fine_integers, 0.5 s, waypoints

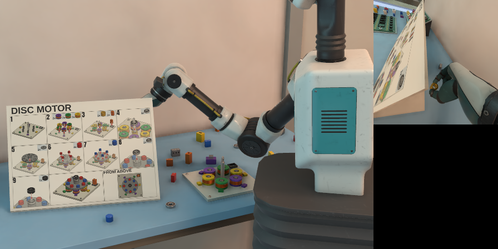R 571 -304 129, 3 31 -95, 100 -8 1, 7, tips 16 32 124, 16 63 125, 7 45 63, -10 43 56, -22 42 51. Base. Camera 81 1289 781, 19 -92 -35, -98 -20 -1
57138,-30430,12912,-21382,-19772,-3452,657,1570,3231,12419,1606,6286,12533,670,4492,6278,-984,4309,5592,-2194,4155,5058,0,0,0

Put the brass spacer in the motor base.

57310,-30445,12843,-21377,-19752,-3452,0,1775,4900,11900,1742,4590,11924,669,4444,6302,-1006,4250,5573,-2149,4164,5094,-2461,-352,144
